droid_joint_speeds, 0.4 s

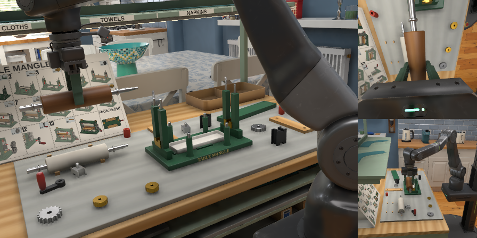R joints -39 41 57 0 82 -51, 562 329 993, 0 0 -100, -100 0 0, 43. Torso joints 376. Base. Camera -240 480 1184, 84 -44 -32, -49 -87 -7

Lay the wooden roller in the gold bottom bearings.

[0.09, -0.35, 0.38, 0.00, -0.03, -0.09, 0.70, 0.000, 0.000, 0.000, 0.000]
